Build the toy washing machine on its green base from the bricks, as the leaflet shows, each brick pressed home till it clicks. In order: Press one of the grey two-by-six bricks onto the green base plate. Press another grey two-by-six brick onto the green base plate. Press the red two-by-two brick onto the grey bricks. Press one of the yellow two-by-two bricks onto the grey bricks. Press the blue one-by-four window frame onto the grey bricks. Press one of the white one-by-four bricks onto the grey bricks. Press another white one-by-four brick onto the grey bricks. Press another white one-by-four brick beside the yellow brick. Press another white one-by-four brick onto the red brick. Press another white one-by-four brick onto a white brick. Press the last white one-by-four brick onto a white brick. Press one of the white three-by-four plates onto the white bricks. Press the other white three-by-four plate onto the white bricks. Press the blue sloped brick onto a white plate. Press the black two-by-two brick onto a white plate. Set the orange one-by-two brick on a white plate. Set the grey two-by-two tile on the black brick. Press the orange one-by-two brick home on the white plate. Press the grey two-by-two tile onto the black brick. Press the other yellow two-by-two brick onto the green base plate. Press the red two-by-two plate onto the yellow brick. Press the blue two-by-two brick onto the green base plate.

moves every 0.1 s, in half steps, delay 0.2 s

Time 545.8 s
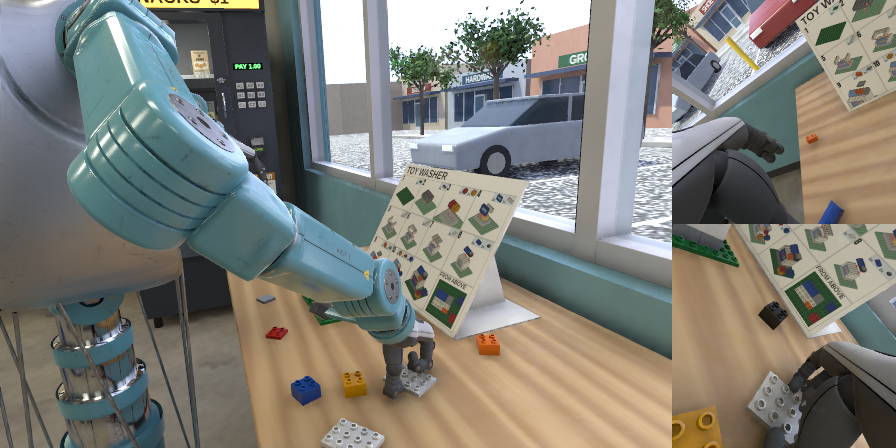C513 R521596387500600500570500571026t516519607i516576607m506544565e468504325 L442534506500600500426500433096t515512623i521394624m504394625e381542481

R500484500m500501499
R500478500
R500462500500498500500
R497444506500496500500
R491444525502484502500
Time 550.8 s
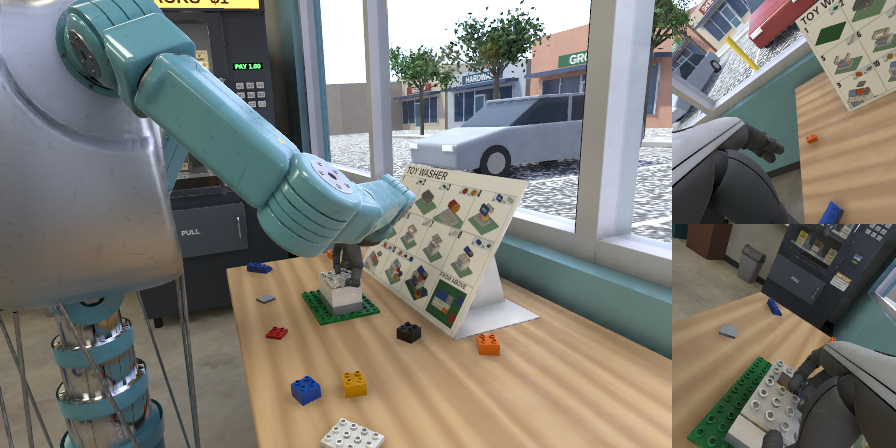C513 R499578451477597497468495595030t516516607i516579608m506544571e490521367 L442534506500600500426500433096t515512623i521394624m504394625e381542481

Rm500500501
hold
hold
R500486500
R500472500
R500478500
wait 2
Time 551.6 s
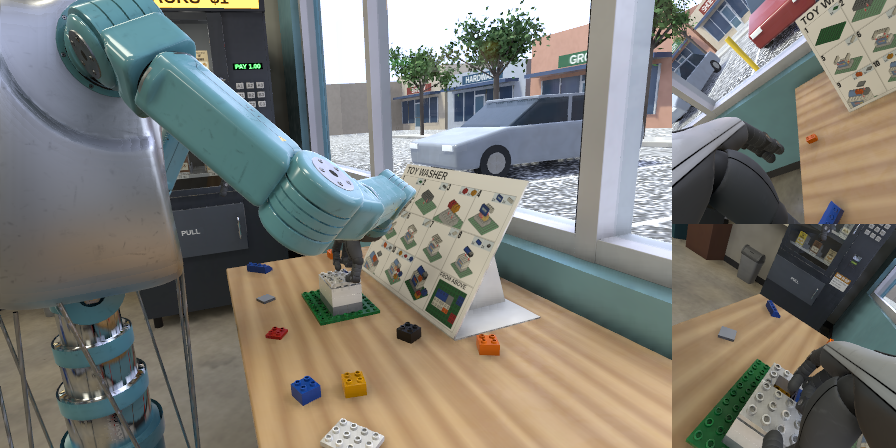C513 R499575451477597497468495595030t516516607i516579608m506543574e491520366 L442534506500600500426500433096t515512623i521394624m504394625e381542481

R500500500t501502500i500497500
Rt501508500i500491500
Rt502512499i501488500
Rt501511499i501488500
Rt501508500i502489500
Rt500504500i500495500
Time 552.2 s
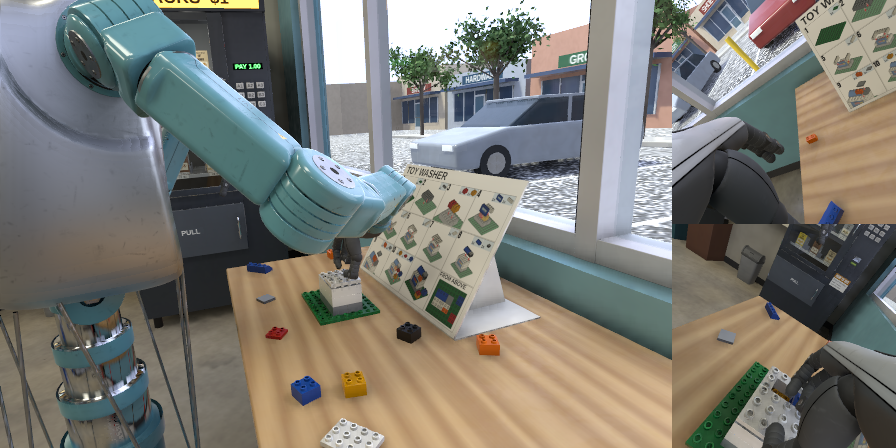C513 R499574451477597497468495595017t517524607i517569608m506543574e491520366 L442534506500600500426500433096t515512623i521394624m504394625e381542481

Ri500496500
hold
Rt500499498i501493497m500500499
Rt500499500i500499500m500500501
Rt500502500i500499500
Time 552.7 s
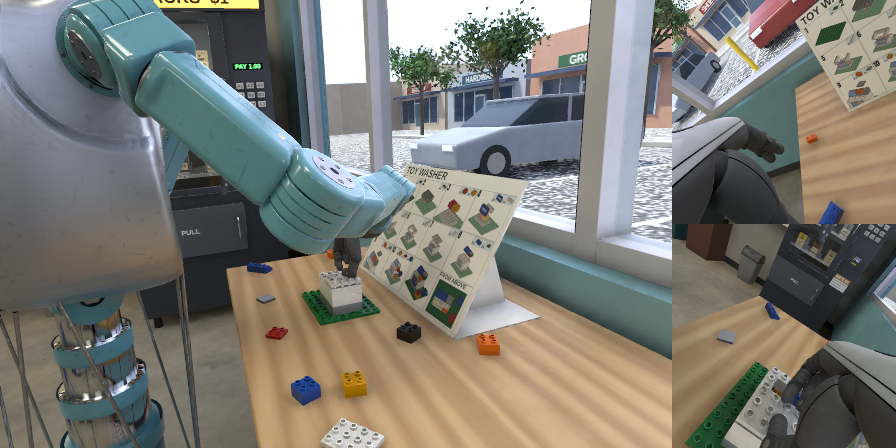C513 R499574451477597497468495595007t517530606i518561608m506543574e491520366 L442534506500600500426500433096t515512623i521394624m504394625e381542481

Rt501507498i501496498m500500499
Rt500501500i500501500m500501500
R500502500501502488500t500501500i500499500
R498502502501502474500i499504502m500500501
R496504502502502468500
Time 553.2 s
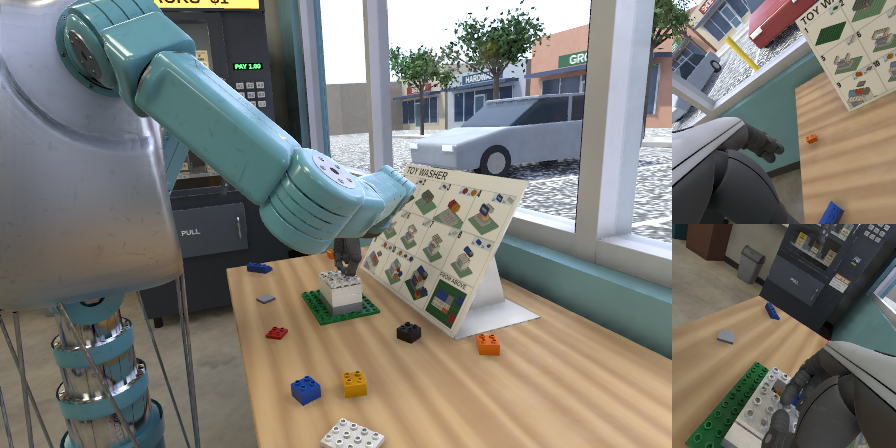C513 R499574451478597498469495595002t518533605i519558606m506543573e491520366 L442534506500600500426500433096t515512623i521394624m504394625e381542481

R496506502505504469500
R498512500504502481500
R500514500
R500518500
R500520500
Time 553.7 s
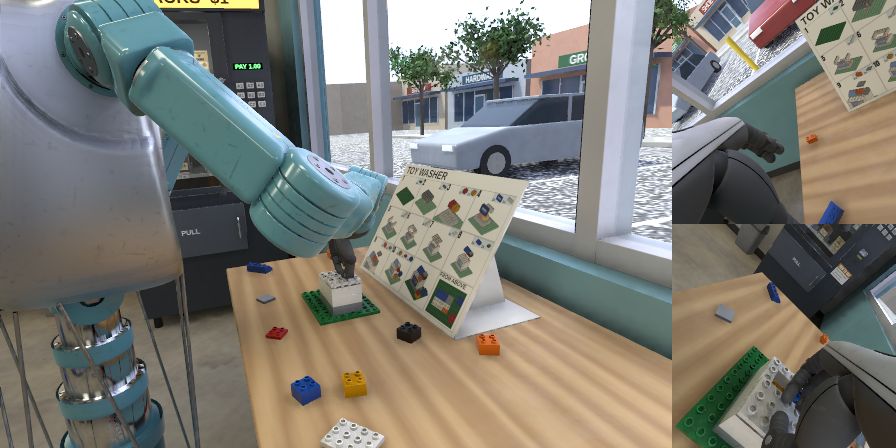C513 R499576451500600500470500595004t517533606i518561608m506543574e490519361 L442534506500600500426500433096t515512623i521394624m504394625e381542481

R500526500t500500501
R500532498
R500530496
Rt500499503
R501522494t500500502i499502503
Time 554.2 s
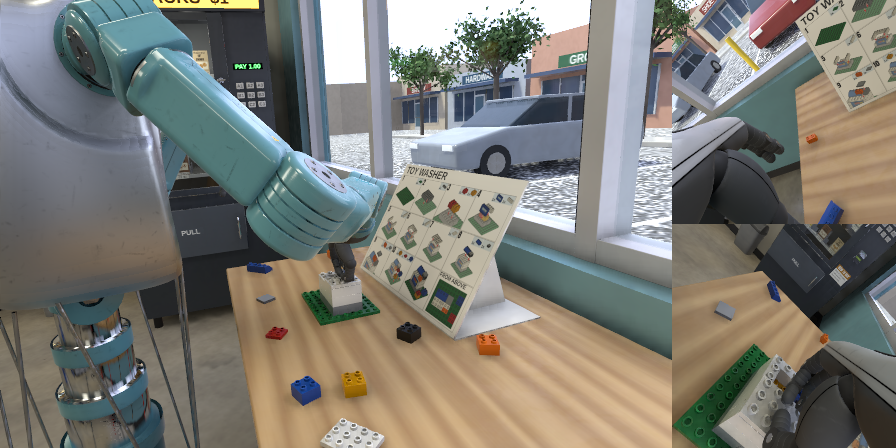C513 R499578452501600502470499595001t518534604i519558605m506543574e489520362 L442534506500600500426500433096t515512623i521394624m504394625e381542481

R501518494t500502501i500500502m500500498
R500514496t500502500i500499501m500500497
R500510496t500502500m500500497
R500506496m500500497
R502500496t500501500i500500502m500500497
R502498496m500500497
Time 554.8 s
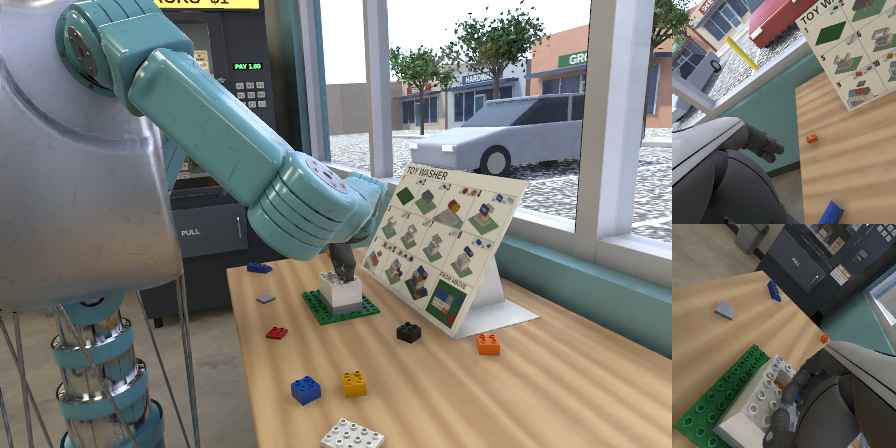C513 R499578452500600501470499595000t518536605i519558605m506543571e489520362 L442534506500600500426500433096t515512623i521394624m504394625e381542481

R500492498t500499501m500500497
R500482498t499497502i499503502m500500505
R500476500t500497501
R500482500
Rt500499500
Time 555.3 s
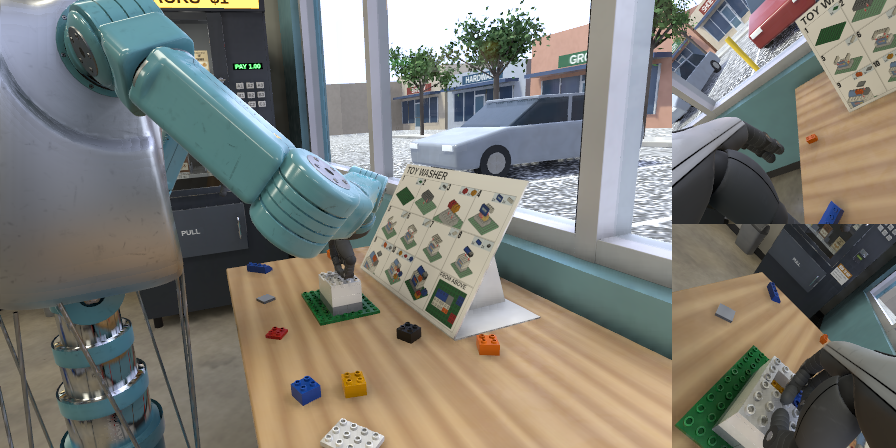C513 R499574451500600500470500595002t518534606i518560608m507543572e490519361 L442534506500600500426500433096t515512623i521394624m504394625e381542481

Ri500499499
hold
R500498500t500497500i500502499
R499480492500506500500t499492500i499508500
R500462480500512500500t499488501i498514500
R499468456500524500500t498483503i498517503
R500482434500538500500t498487504i498513504
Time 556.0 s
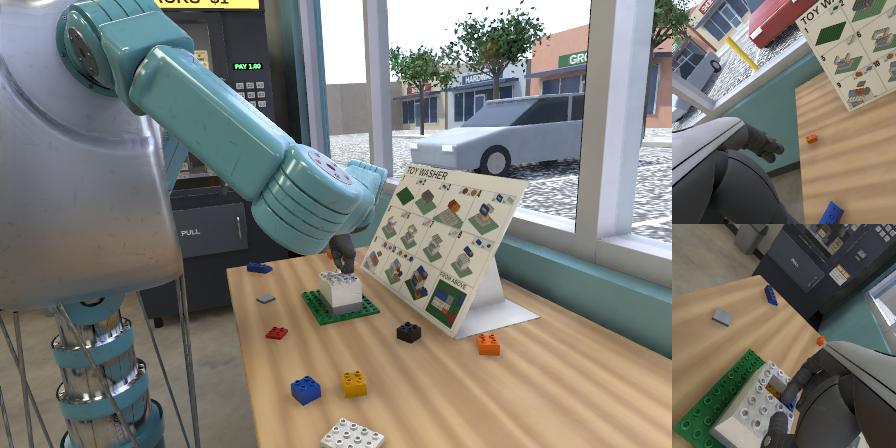C513 R499572451500600500472500596008t518531606i518563607m507543574e490517360 L442534506500600500426500433096t515512623i521394624m504394625e381542481

R498494412500548500500t499491504i499508504
R499500401500554500500t499496502
R498504412500550500500
R498508426500542502500e488426447
R496510432500538502500
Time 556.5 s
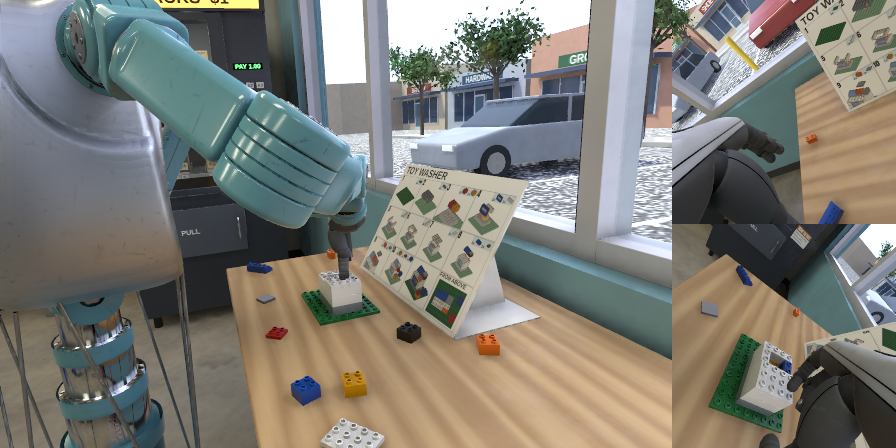C513 R499567429501600500512500599034t515513611i515581612m506543574e485499335 L442534506500600500426500433096t515512623i521394624m504394625e381542481

R497512436500536500500
R495512438500534500500e455486463
R497514436498534502500e431510456
R498514432498532500500e418514455
R500516428498526500500
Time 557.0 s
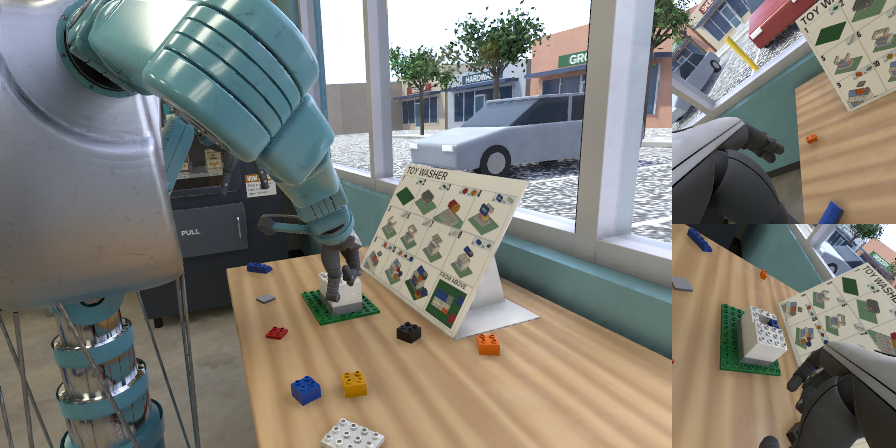C513 R498570412500600501544499590035t515512611i515581612m506543574e476490324 L442534506500600500426500433096t515512623i521394624m504394625e381542481

R498518416498516500500e423486462
R499522403e422480467
R498522398e410486470
R499522401e397508480
R499520401e396522492
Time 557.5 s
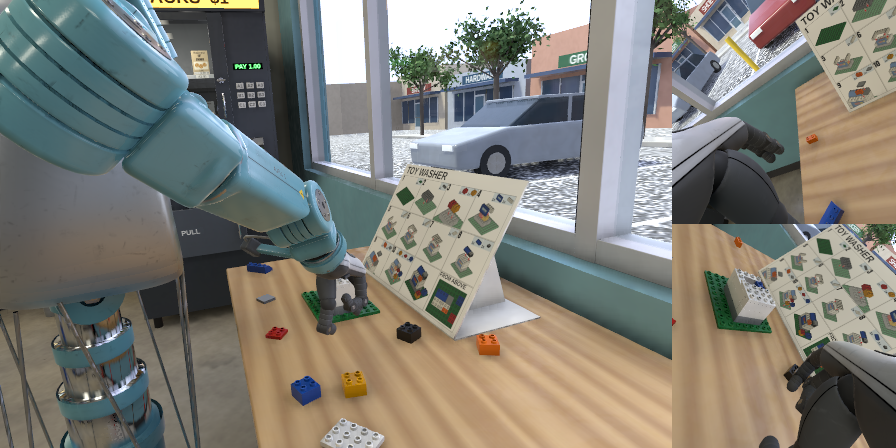C513 R498574390500600500558500581035t515512611i515581612m506543574e454488314 L442534506500600500426500433096t515512623i521394624m504394625e381542481

R499522400e409524500
R499526403e430520504
R500532413e443530511
R500538444e460546519
R499544476e472554523
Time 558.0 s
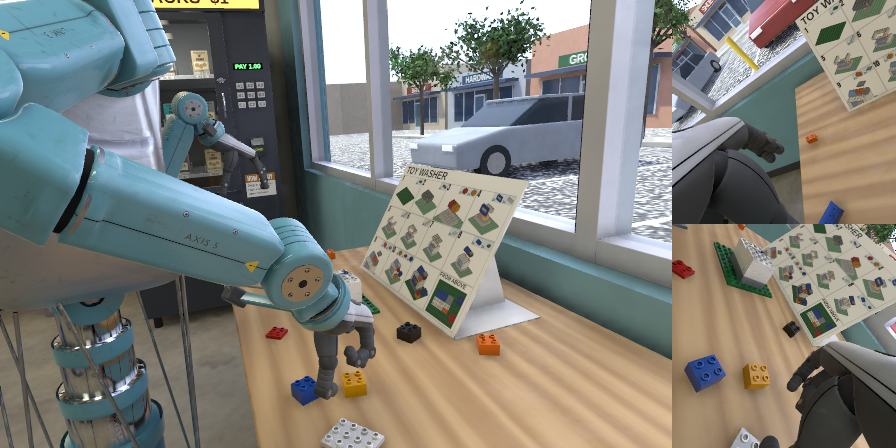C513 R498581363500600500559500581035t515512611i515581612m506543574e433494314 L442534506500600500426500433096t515512623i521394624m504394625e381542481

R499534494
hold
hold
hold
R502504502e496508504
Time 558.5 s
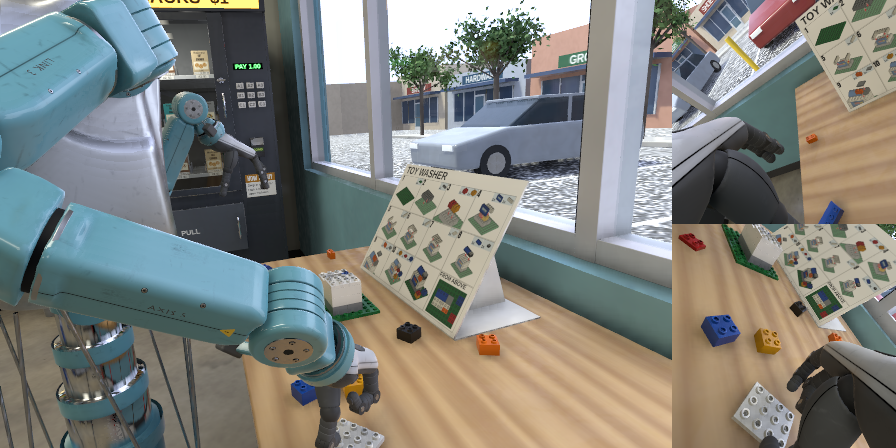C513 R498588358500600500558500581035t515512611i515581612m506543574e429501318 L442534506500600500426500433096t515512623i521394624m504394625e381542481

R502510504e493520511
R502520504e490528515
R502526502e496528515
R500528500
R500524500
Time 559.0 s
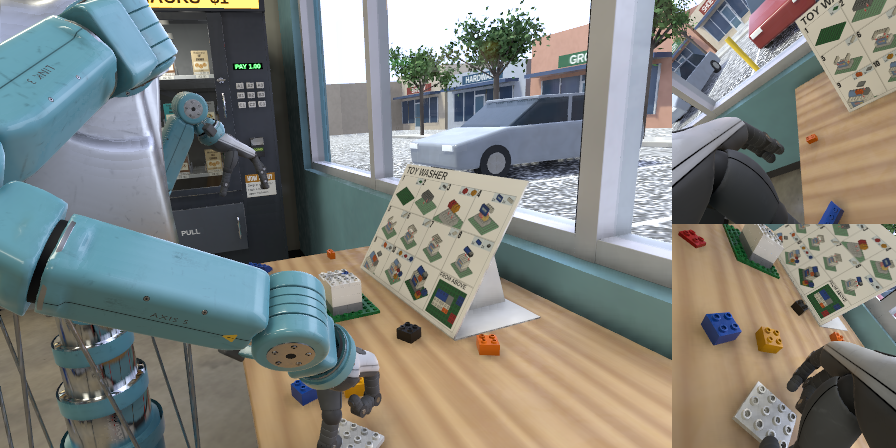C513 R498591359500600500558500581035t515512611i515581612m506543574e428507320 L442534506500600500426500433096t515512623i521394624m504394625e381542481

R500514500
hold
R500506498498500500500
hold
hold
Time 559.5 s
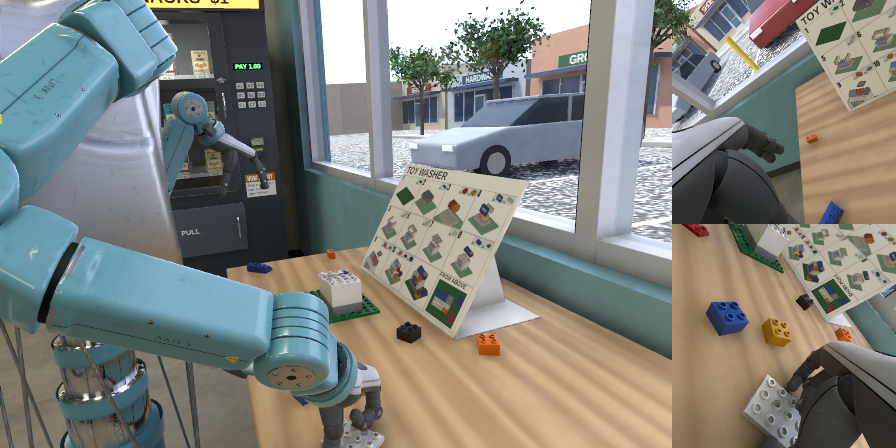C513 R498594359500600500558500581035t515512611i515581612m506543574e429509321 L442534506500600500426500433096t515512623i521394624m504394625e381542481

R498508498500500500500t501503496i500498496
R498512498t502509496i501492496
R500514498t501507498i500499500
R500510500t500504500i500496499m500500499
R498510500t500505500i501495499m500500497
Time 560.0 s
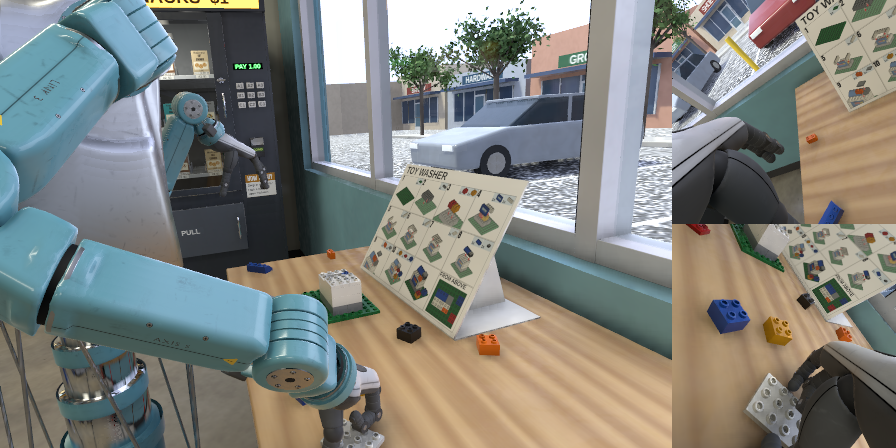C513 R498595359501600500558500581028t516517607i516577608m506543574e429509322 L442534506500600500426500433096t515512623i521394624m504394625e381542481

Rt500507499i501492498
Ri501493498m500500497
Rt501510498i501491498m500500497
Rm500500497
hold
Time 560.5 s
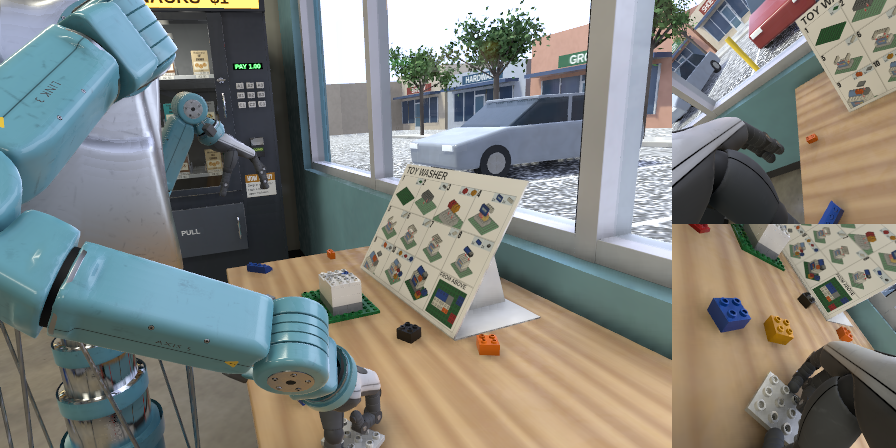C513 R498596359501600500558500581026t516518606i516575607m507544569e429509322 L442534506500600500426500433096t515512623i521394624m504394625e381542481

Rm500500497
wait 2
R500504498m500500497
R498498498
R500492500
R500486500m500501499
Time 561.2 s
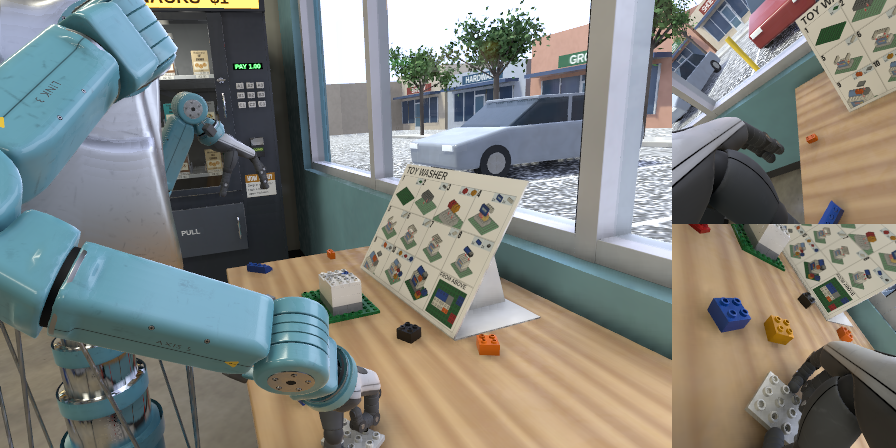C513 R498595359500600500558500581026t516518607i516576607m507544564e429509322 L442534506500600500426500433096t515512623i521394624m504394625e381542481

R500482500
R500478500
R501458506500496500500e486492498
R500440516500492502500e477504507
R497444547502486504500e491510507
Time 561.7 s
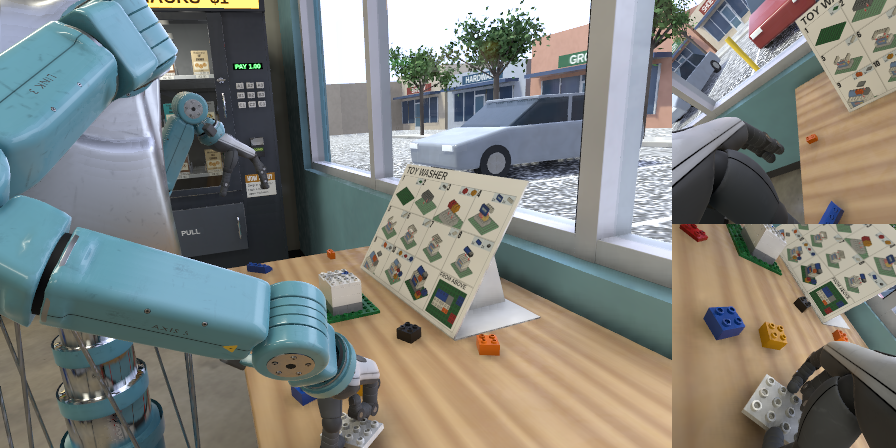C513 R498591359500600500558500582026t516519607i516576608m507545563e428507320 L442534506500600500426500433096t515512623i521394624m504394625e381542481

R497458581502478504500e520510502
R498470603502474504500
R498474607502472504500
R498476607503472506500
R498478609503474506500
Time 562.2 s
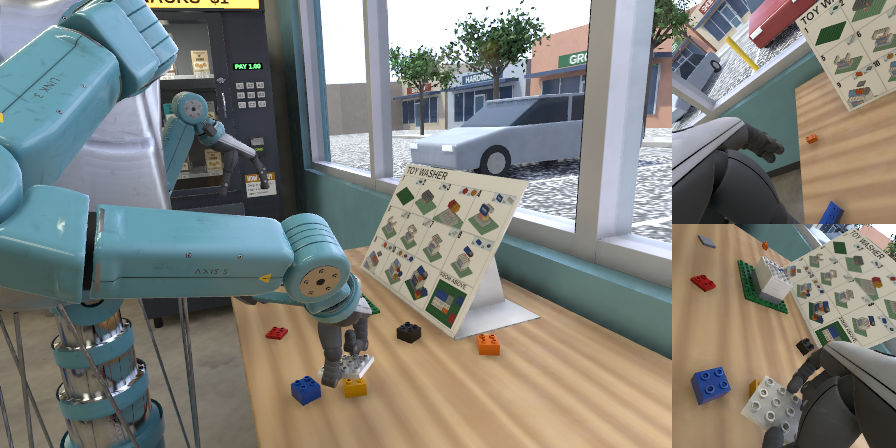C513 R498579377497600501543500590026t516519607i516576608m507545563e430509321 L442534506500600500426500433096t515512623i521394624m504394625e381542481

R496478609503474506500
R496478609503474506500
R498478607503472506500
R498478607503472506500e587532554
R496482609501474506500e580538569
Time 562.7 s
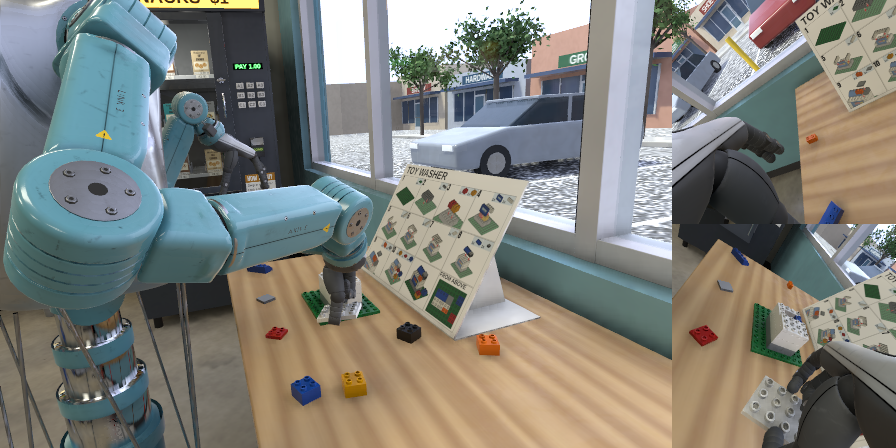C513 R496572409492600501516500599026t516519607i516576608m507545563e456516328 L442534506500600500426500433096t515512623i521394624m504394625e381542481

R497486611500474504500e576540582
R498490609500474504500e567538593
R499492611503474506500e556538604
R499494613503472506500e547534613
R497500611501472506500
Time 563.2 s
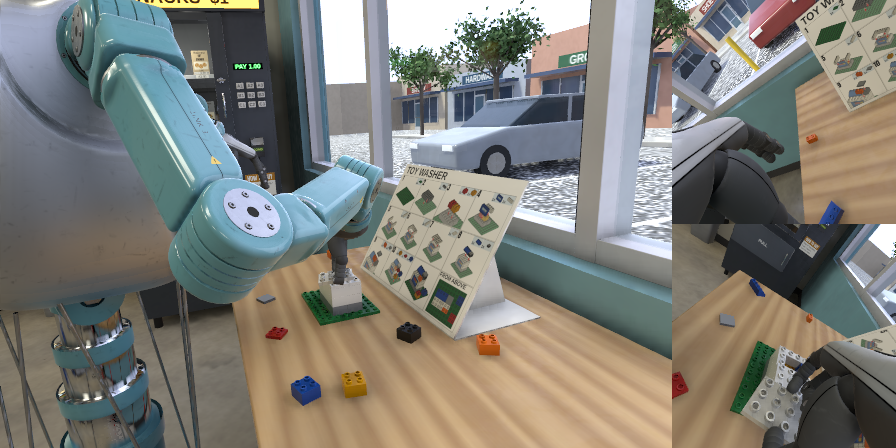C513 R495569438487599498491501600026t516519607i516576608m507545563e475526352 L442534506500600500426500433096t515512623i521394624m504394625e381542481

R498506603500476504500
R498514591500480504500
R499528561500486502500
R499536530500492500500
R499526510
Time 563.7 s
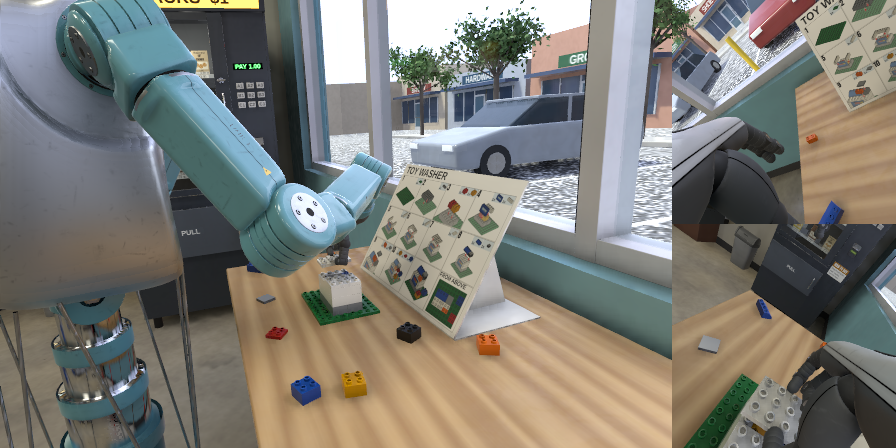C513 R495572463483598494471501596026t516519607i516576608m507545563e483530379 L442534506500600500426500433096t515512623i521394624m504394625e381542481

hold
hold
hold
R503502494495500507500
R505504489489500511500
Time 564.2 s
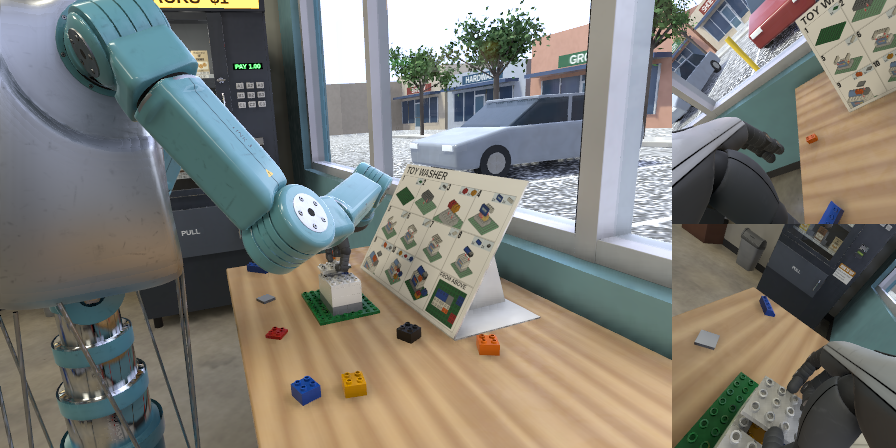C513 R494575464484599494470501595026t516519607i516576608m507545563e482531381 L442534506500600500426500433096t515512623i521394624m504394625e381542481

R503508494491500509500
R500510498
R500508500
R500506500
hold
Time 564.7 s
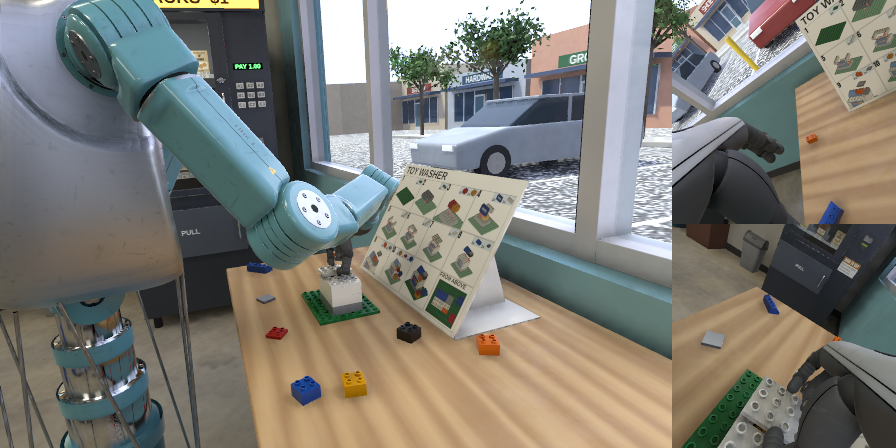C513 R495577463478597489469504595026t516519607i516576608m507545563e483530383 L442534506500600500426500433096t515512623i521394624m504394625e381542481

hold
R500502500t500505499i501495499
R500500500t500500501i500499500
Rt499499500i500501500
Rt499498501i500502500
Rt499497501i500503500
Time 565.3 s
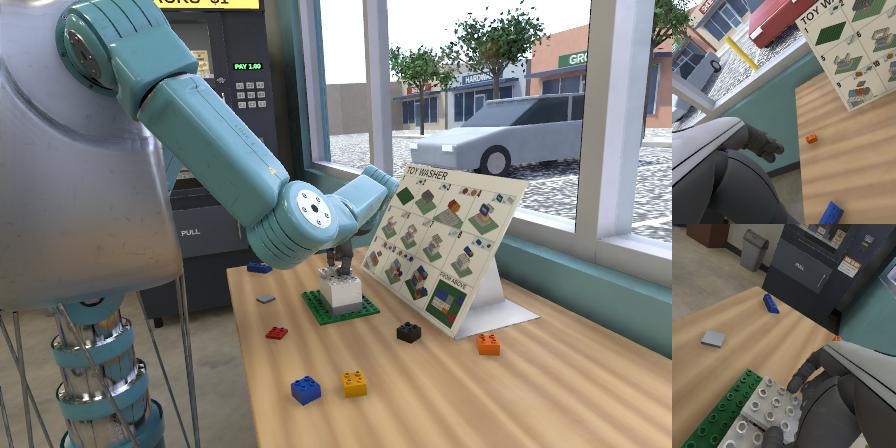C513 R495577463478597489469504595027t517518607i516576608m507545563e483530383 L442534506500600500426500433096t515512623i521394624m504394625e381542481

hold
hold
Rt499498500
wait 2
R500488498
R500478498
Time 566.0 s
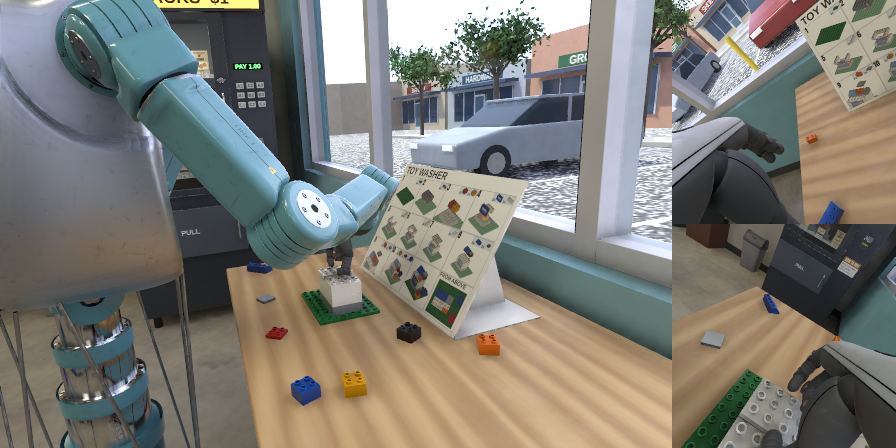C513 R495577463478597489469504595030t516516607i516578608m507545563e483530383 L442534506500600500426500433096t515512623i521394624m504394625e381542481

R500482500m500499504
Rt501500500m500499507
Rm500498507
Rm500500506
Rt500503499i500497500m500500505
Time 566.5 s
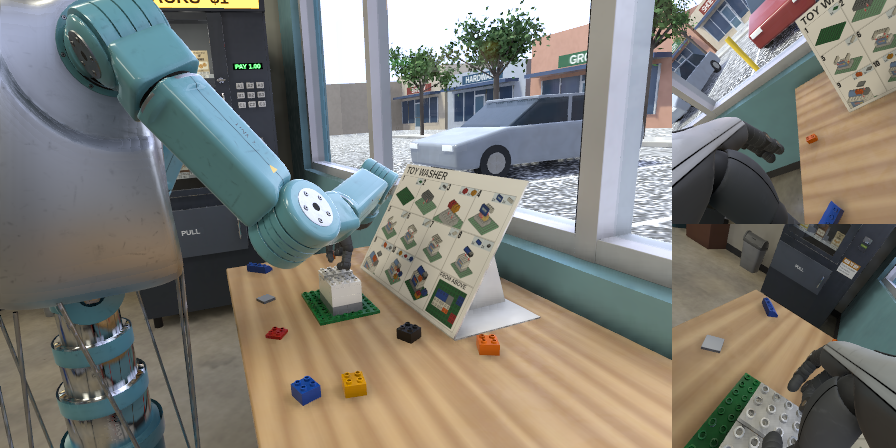C513 R495574462478597489469504595031t516515607i516578608m507543568e484530382 L442534506500600500426500433096t515512623i521394624m504394625e381542481

Rt501508499i501492500
Rt501511499i501489500
Rt501512500i501488500
Ri501489500
Ri500495500
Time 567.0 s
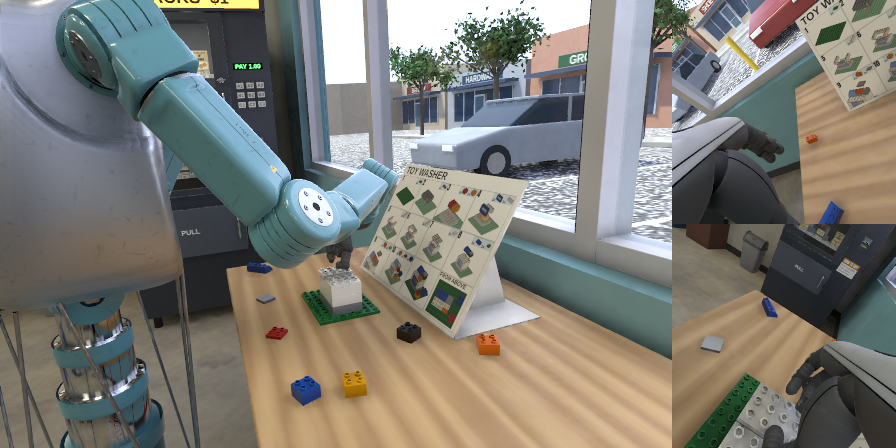C513 R495574462478597489469504595021t517521606i517572608m507543574e484530382 L442534506500600500426500433096t515512623i521394624m504394625e381542481

Rt500502500i500496500
hold
Rt500499498i501493497m500500499
Rt500499500i500499500m500501500
Rt500502499i500499499
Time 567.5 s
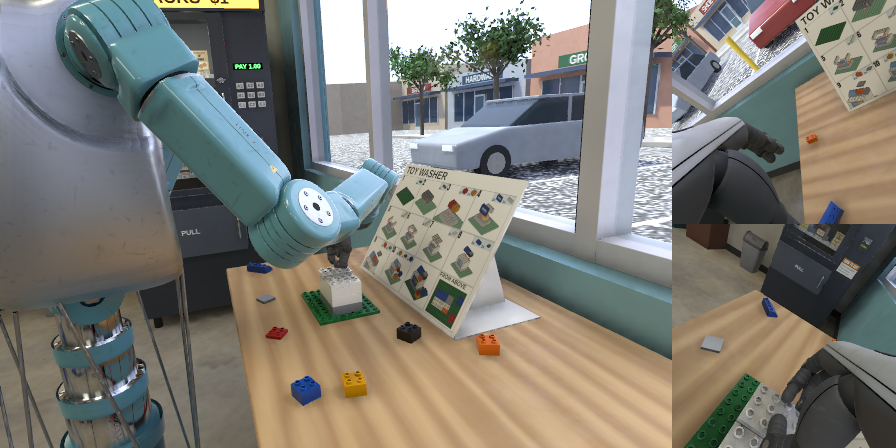C513 R495574462478597489469504595007t517530607i518561608m507543574e484530382 L442534506500600500426500433096t515512623i521394624m504394625e381542481

Rt501507498i501496498m500500499
R500500500502500498500t500501500i500501500m500500501
R500500500507500487500t500501500i500499500
R500502500511500477500t500499502i499504502
R498506498515500472500t500501501
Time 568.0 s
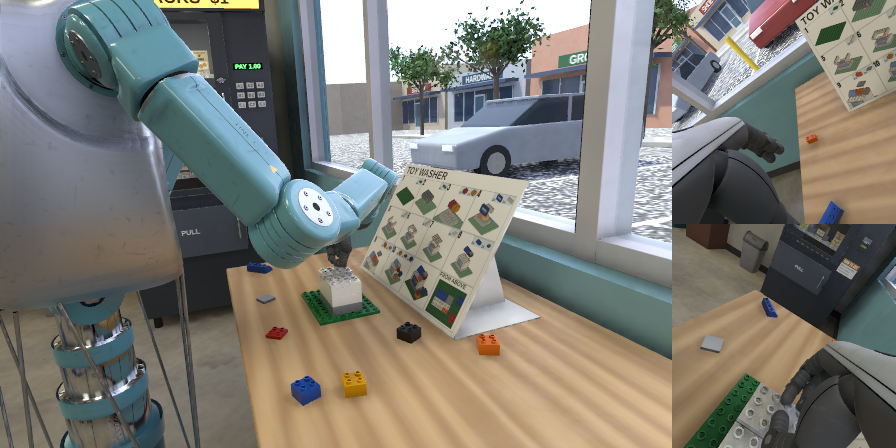C513 R495574463479597489469504595001t518534605i519557606m507543573e484530382 L442534506500600500426500433096t515512623i521394624m504394625e381542481

R496510498515500472500
R498512500510500483500
R500514500
R500518500
R500522500
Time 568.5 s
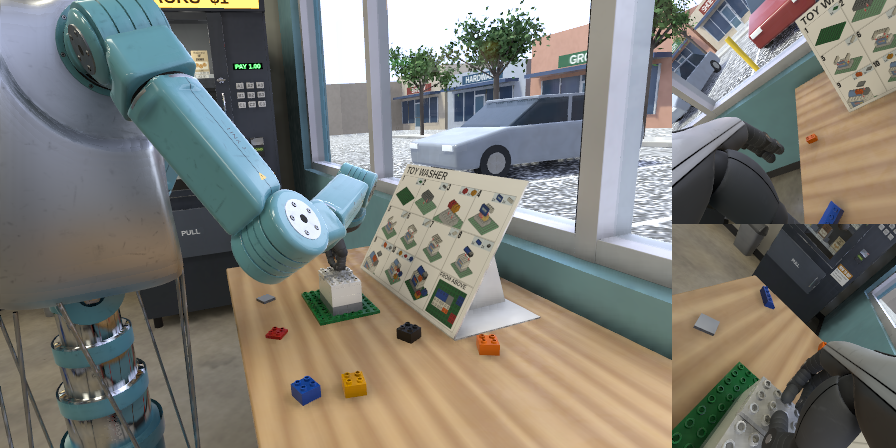C513 R495576463500600500470500595004t518533607i518561608m507544575e480532374 L442534506500600500426500433096t515512623i521394624m504394625e381542481

R500528498
R498532498t500499501
R500532498
R500528496t500498503
R499524494i499503504
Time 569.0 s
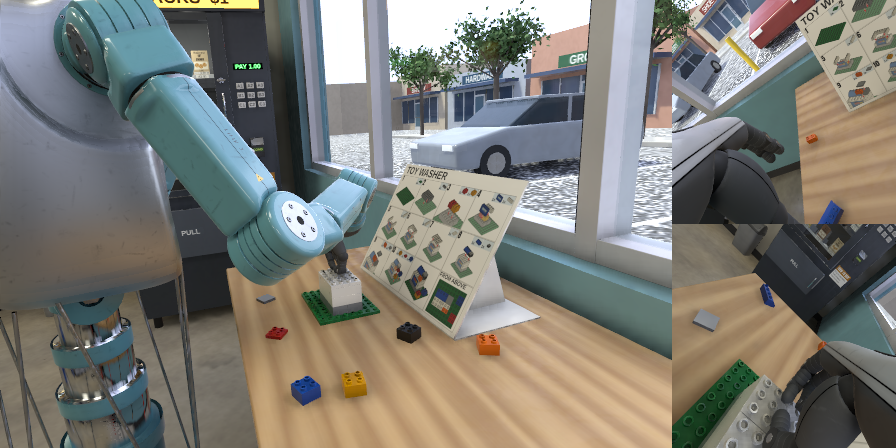C513 R495577463500600502470498595002t517535604i518560606m507544575e479532375 L442534506500600500426500433096t515512623i521394624m504394625e381542481

R499518494i499503505
R499514494t500498504i499504505
R499512494i499504505
R499508494t499497503
R500506496t499496502i499505504
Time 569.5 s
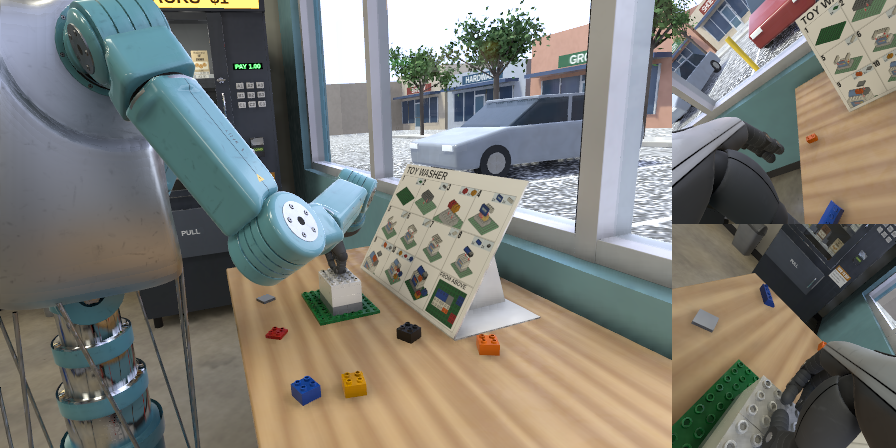C513 R495577464500600502470498595001t518535606i518559607m507544575e479532375 L442534506500600500426500433096t515512623i521394624m504394625e381542481

R500502496i499505504
R500498496
R500486496t499496501i499506503
R500480498t499496501
R500484500t500501499i500500499
